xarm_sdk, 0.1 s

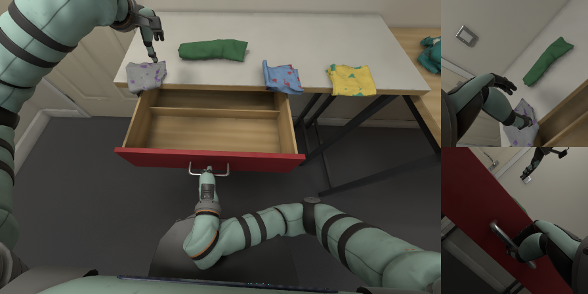R 337 56 749, 58 0 -81, 81 0 58, 0, tips 13 35 103, 17 42 105, 5 39 103. L 598 192 981, 13 0 -99, -99 0 -13, 60, tips 12 -3 105, 18 -76 105, 3 -76 105. Base. Head 3 50. Camera 193 5 1244, 43 3 -90, 5 -100 -1
right.set_servo_cartesian([337.0, 55.5, 748.7, 144.6, -0.1, 90.0])
right.set_gripper_position(0)
right.move_thumb(12.8, 35.1, 103.0)
right.move_index(17.5, 42.1, 105.0)
right.move_middle(5.5, 39.1, 102.8)
left.set_servo_cartesian([598.5, 192.4, 981.3, -172.6, -0.1, -89.7])
left.set_gripper_position(633)
left.move_thumb(12.4, -3.1, 104.5)
left.move_index(18.1, -75.8, 105.0)
left.move_middle(3.4, -75.5, 104.9)
base.move(0.0, 0.0, 0.0)
head.move(2.9, 50.0)

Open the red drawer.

right.set_servo_cartesian([327.8, 55.8, 751.3, 144.6, -0.1, 90.1])
right.move_thumb(16.2, 64.1, 86.0)
right.move_index(15.7, 21.0, 93.5)
right.move_middle(4.5, 33.9, 98.9)
left.set_servo_cartesian([597.8, 192.4, 981.9, -172.5, 0.0, -89.7])
left.set_gripper_position(637)
left.move_thumb(12.4, -2.7, 104.5)
left.move_index(18.1, -76.0, 105.0)
left.move_middle(3.4, -75.2, 104.9)
